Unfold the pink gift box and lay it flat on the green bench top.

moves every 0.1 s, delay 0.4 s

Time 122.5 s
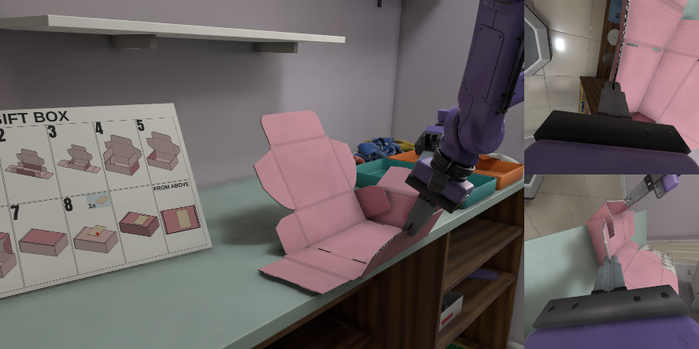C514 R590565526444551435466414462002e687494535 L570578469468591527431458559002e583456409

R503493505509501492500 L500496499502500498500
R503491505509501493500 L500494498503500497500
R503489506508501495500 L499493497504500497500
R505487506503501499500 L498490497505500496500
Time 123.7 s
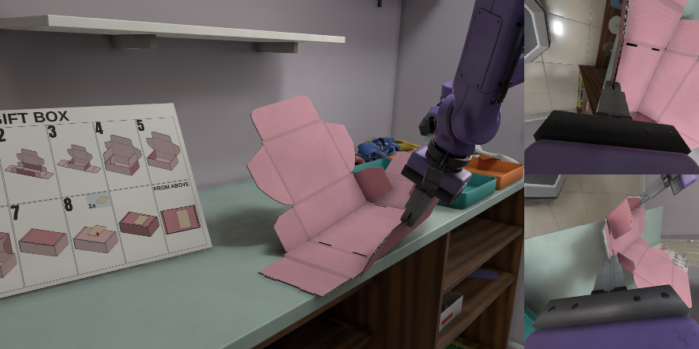C514 R595556532448560439460420455002e690486531 L568571467478590538427459554002e579453398

R503495504491501508500 L497491497505500496500e479505476
R502495503492501508500 L497491497505500496500e478506475
R501496502492500508500 L497491497505500496500
R501497502492500509500 L497492496505500496500e484506478
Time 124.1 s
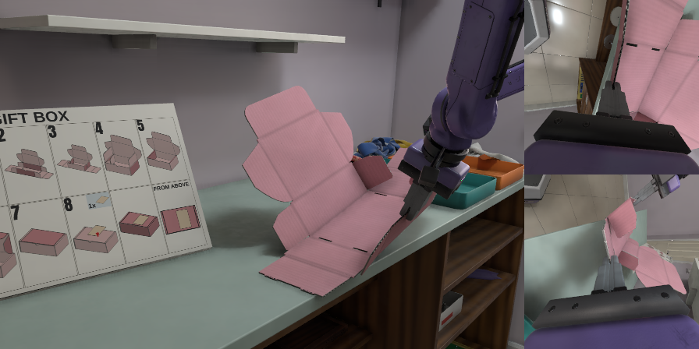C514 R596554533443547433468412465002e694492533 L567567466483588544424459551002e572453390

R501499502491500509500 L497492497504500496500
R501500501491501509500 L498493497504500496500e486507480
R500501501491500508500 L498493497504500496500e485508480
R499501499491501508500 L498495497504500496500e482511479
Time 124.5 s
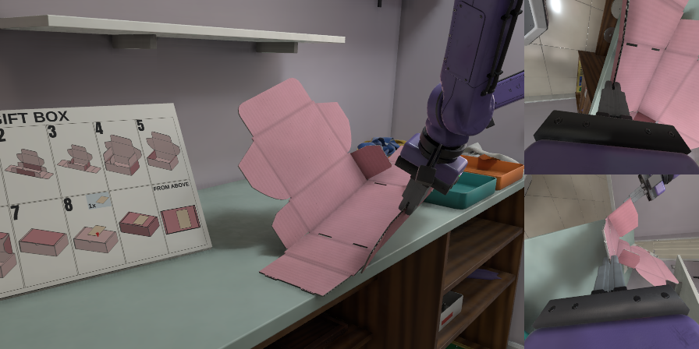C514 R597553534439537430476407472002e695496535 L567565465486586548423460549002e566455382

R498502499492501508500 L498495497505500496500e482512479
R498502498492501508500 L498496497504500497500
R498502498493501508500 L498495498504500497500
R498502499494501506500 L499496498504500497500
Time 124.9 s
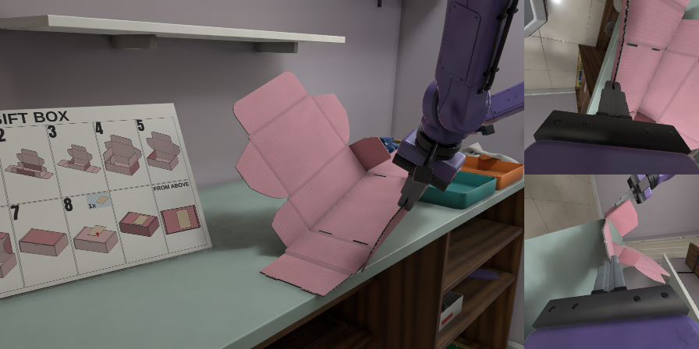C514 R597553534436523426485403483002e695502536 L566563464490585552421461547002e561457375

R499502499495501505500 L499497499
L500498499
hold
hold
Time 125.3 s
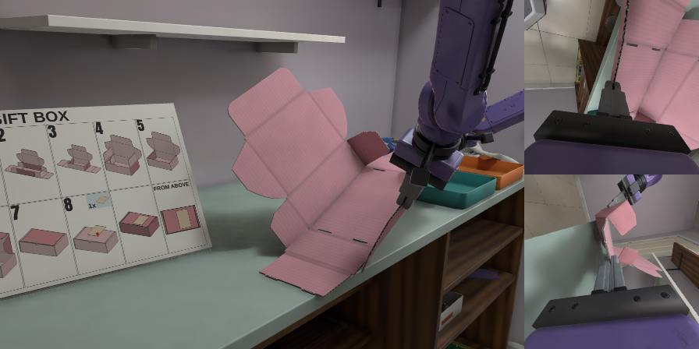C514 R597554534435510425493401492002e694506537 L565561463492583555420462546002e558460370

hold
R499500500
hold
hold
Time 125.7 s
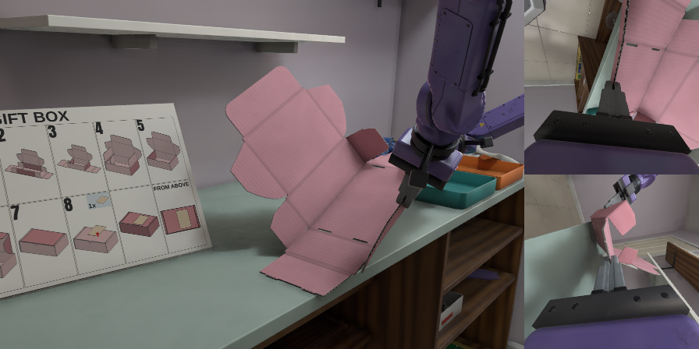C514 R596554534435507425495400495002e693507537 L565561463493582557419462545002e557460369

R500500501502501499500 L501501501500501500500
R501500501504501497500 L502502502499501501500
R502501502506501495500 L503505502497501502500
R502501502508500494500 L503508502496500503500
R501502501509500493500 L503510502496500504500
R500502501510500492500 L503511503497500504500
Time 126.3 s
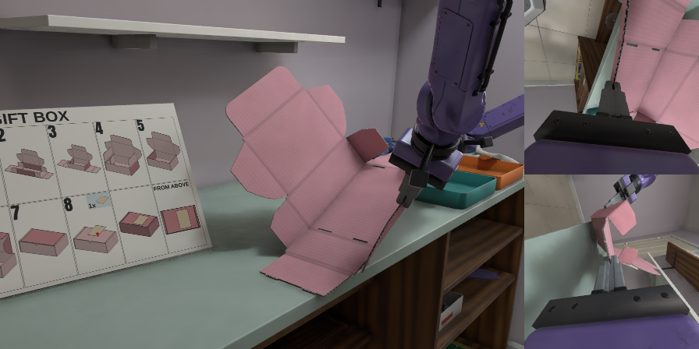C514 R597554534435510425493400493002e693507537 L565561463492583556419462545002e557460370

R500503500509501493500 L502510502497500503500
R500502500507500495500 L502508501
R500502500504500497500 L501504500498501501500
Le498502502
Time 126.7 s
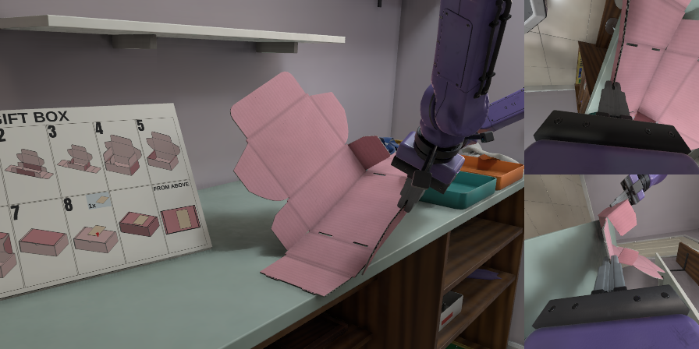C514 R597555534436523426485403483002e694503536 L566565464489585552421461547002e558459376

hold
hold
hold
hold
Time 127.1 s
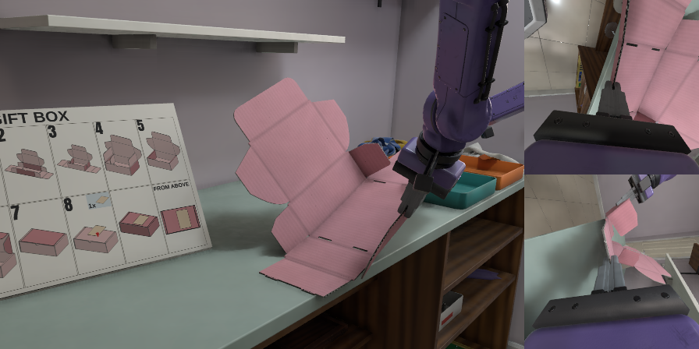C514 R597556534438529427481404478002e694500536 L566566464488586550422461548002e559459379

R500499500
R500499500500500500515
R500499500500500500509
R500500500 L500500500
hold
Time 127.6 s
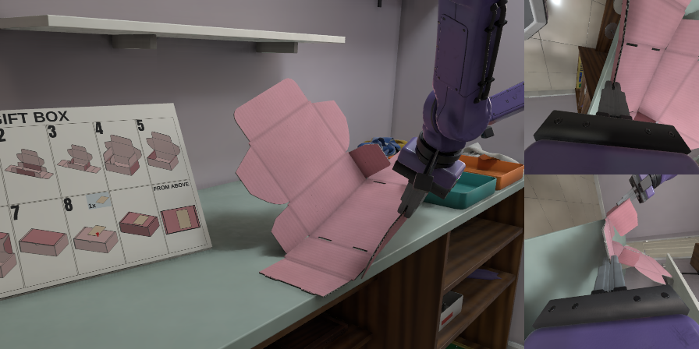C514 R597556534438529427481404478002e694500536 L566566464488586550422461548002e558460379

R500500500500500500511 L500500500501500500500
hold
hold
hold
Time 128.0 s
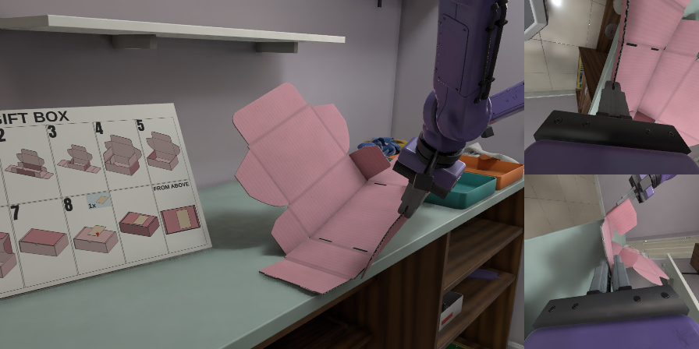C514 R597555534438529427481404478011e694500536 L566566464488586550422461548002e558460379

hold
hold
R506498507
R511494513501500500500
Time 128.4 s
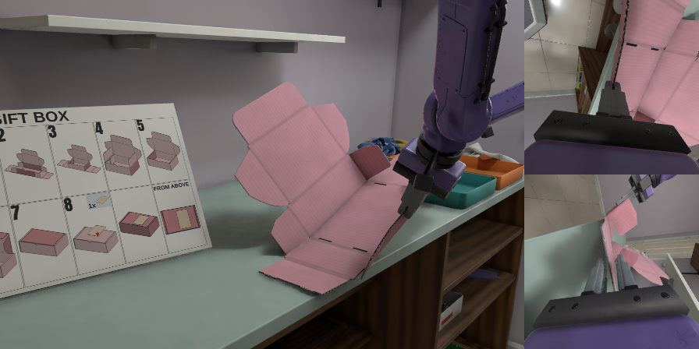C514 R597555534438529427481404478022e694500536 L566567464488585551422460548002e558460378

R515490518502500499500
R515488516504500498503 L500501500499500500500
R510487510508501495500 L501504501498500502500
R506487502513501492496 L501508502496500503500
R502487493517502490500 L502512503495499504500
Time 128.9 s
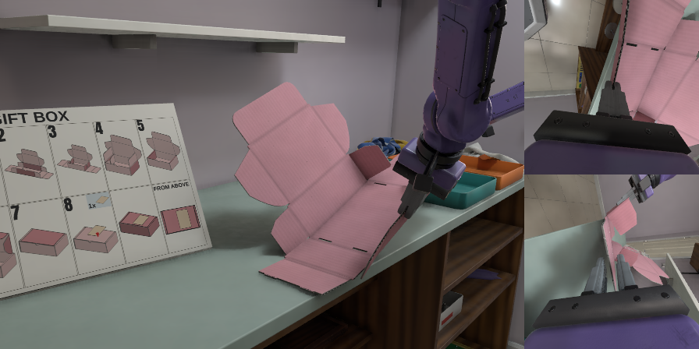C514 R599554537438529428481404478022e696500535 L566567464488585551422460548002e558460378

R501488488519502489500e515475487 L503513504495499504500
R499491486519502489500 L504513505495500504500
R498494486519502489495 L504512504495500505500
R496498486518502489500 L503509503496501503500
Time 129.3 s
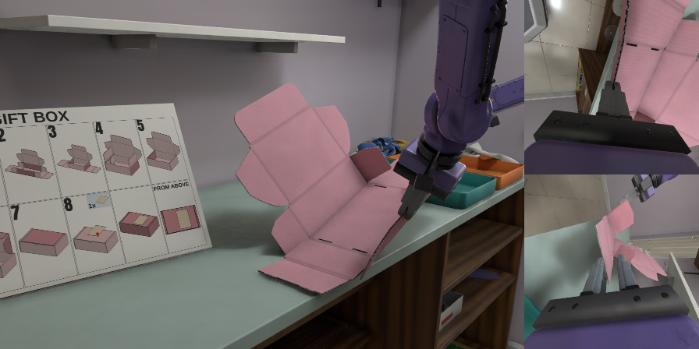C514 R602550540439543433473410466019e700495533 L567569465485587547423460550002e559459383

R495501485518503489497 L503507502497500502500
R492503483518503489500 L503504502498501501500
R490503481519503489500 L502504502499500501500
R487503479519503488500 L502503502499500501500
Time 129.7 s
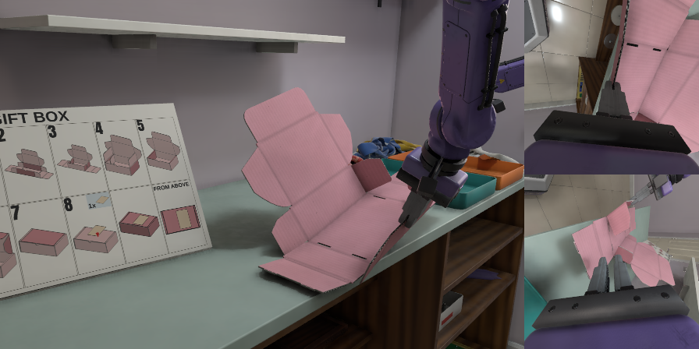C514 R602547536444562445463421450014e703486528 L568573466480589542425459552002e563459392

R485504476518503488496 L501503502499500502500
R482505473518503488500 L501502501498500501500
R480505471518503489495 L501502501498500501500
R480504471517503489500 L501501501498500501500
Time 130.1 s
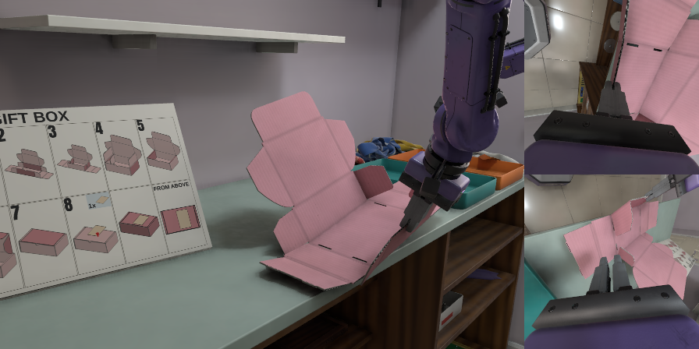C514 R599548529452580464451442435011e698473522 L568575467478590539426459553002e564459395

R480503472516503490500
R483501477513502492500 L500500500499500501500
R486500482510501494500 L500500500
R491500490506501497500
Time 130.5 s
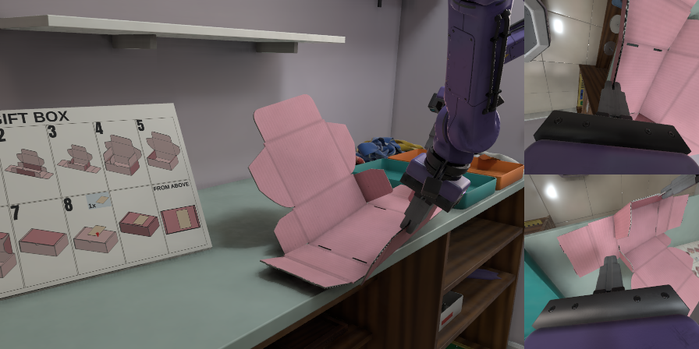C514 R593550521462591482442461428000e683459509 L569575467476590536427459554002e566459398

hold
R499500499
R501499500500500500500
hold
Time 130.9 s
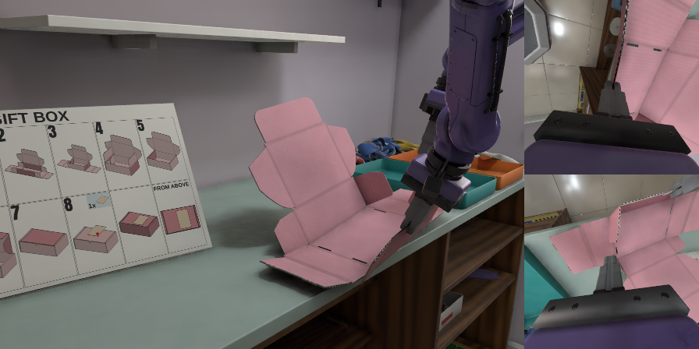C514 R588550513470595497438478425000e672453497 L569576467475590535427459555002e567459399

hold
R500500500
R499501499
R496502497
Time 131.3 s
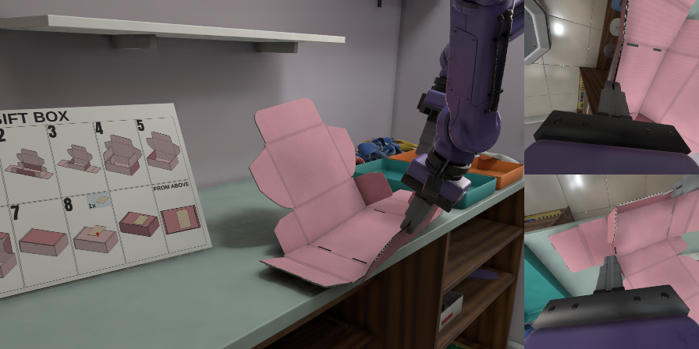C514 R587550513471596498437479425000e671453496 L569576467475590535427459555002e567459399

R493503492501500499500
R489505488
R487508484502500498500
R485512482502501498500
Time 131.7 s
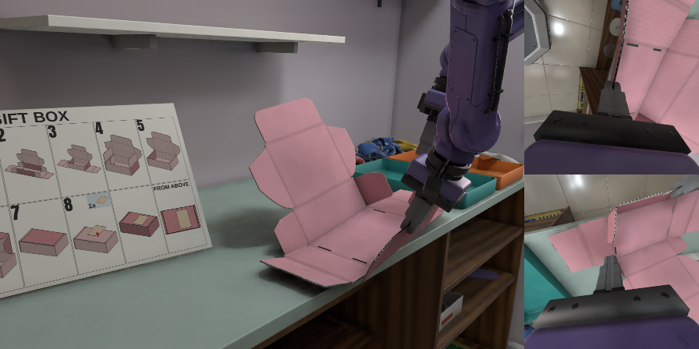C514 R587551512471596498437479425000e671453496 L569576467475590535427459555002e567459399

R486515483502501498500
R489518486
R493521489502500499500
R496525492
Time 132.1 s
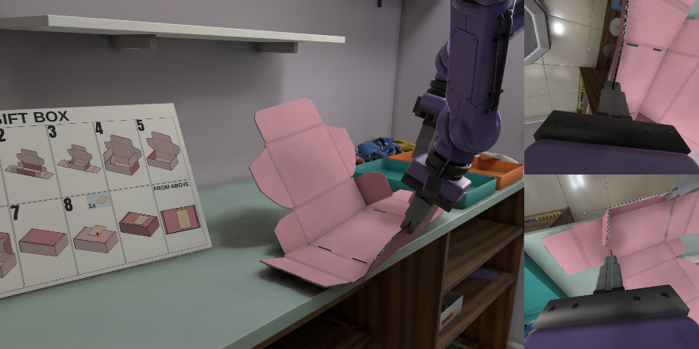C514 R583553508473596500437482425000e665453493 L569576467475590535427459555002e567459399

R497529493501500499500
R498528495501501499500
R500524497
R508515503
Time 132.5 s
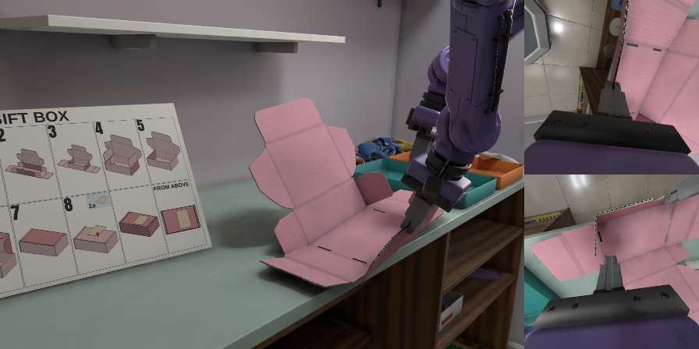C514 R580560504474597502436485425000e658454489 L569576467475590535427459555002e567459399

R517508508
R524503511
R528503510e519495510
R528505508
